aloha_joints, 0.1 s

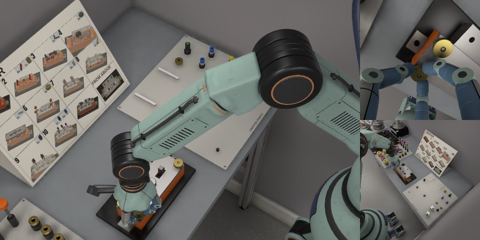R joints -39 35 94 -6 46 126, 410 338 73, 0 1 -100, 11 -99 -1, 17, tips 0 -17 146, 14 4 145, -13 12 146. Torso joints 287. Base. Camera 47 704 1153, 32 -49 -81, -83 -56 0
[-0.673, 0.608, 1.634, -0.103, 0.799, 2.199, 0.12, 0.000, -0.017, 0.146, 0.014, 0.004, 0.145, -0.013, 0.012, 0.146, 0.287, 0.000, 0.000, 0.000]

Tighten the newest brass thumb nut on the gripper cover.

[-0.675, 0.607, 1.637, -0.104, 0.798, 2.227, 0.13, 0.001, 0.009, 0.130, -0.020, 0.002, 0.123, 0.010, -0.022, 0.119, 0.287, 0.000, 0.000, 0.000]
